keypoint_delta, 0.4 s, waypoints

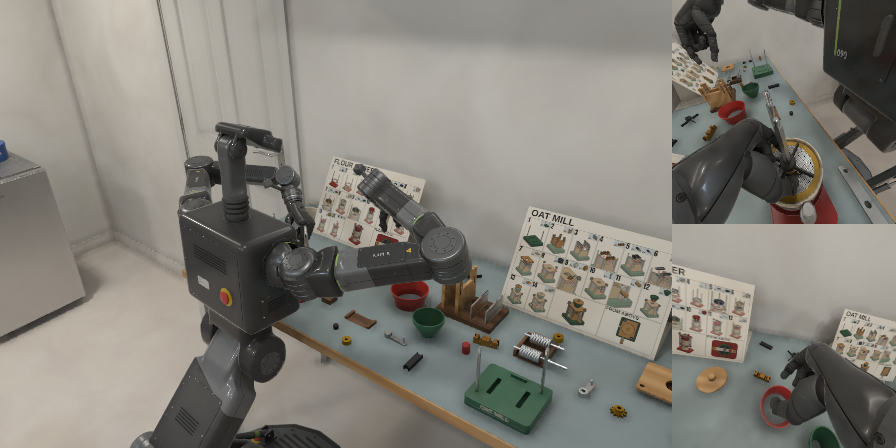R 116 729 1391, -17 94 29, 86 0 50, 18, tips 15 24 124, 15 70 126, 6 43 74, -10 40 66, -21 39 59. L -187 837 1502, -31 89 -34, -74 0 67, 23, tips 15 -20 124, 15 -73 125, 7 -44 74, -10 -40 66, -21 -39 60. Base. Camera 991, -3 46 89, 100 6 0

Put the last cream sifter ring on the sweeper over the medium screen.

R500500500496500498504500503i500499499m500500500r500500499l500500500 L506486506500500500500500500t500500500i500500500m500500500r500500500l500500500 B499500500
